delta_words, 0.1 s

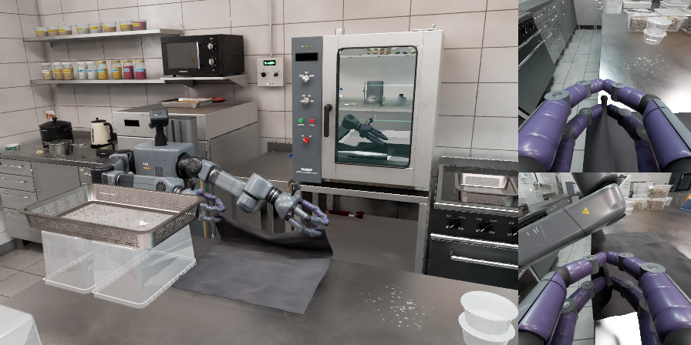R -167 579 1484, 85 28 -44, -46 0 -89, 0, tips 22 -3 176, 22 9 177, -22 13 176, -22 -5 176. L 194 579 1331, 81 47 -36, -41 1 -91, 0, tips 22 4 176, 22 -8 177, -22 -8 177, -22 10 177. Camera 705, -1 27 96, 100 3 0

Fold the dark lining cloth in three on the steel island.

R left 16 down 16 near 32 cw 3t500530481i500457471m500457473r500541472 L left 17 down 16 near 34 cw 2t500470481i500542471m500542472r500456472
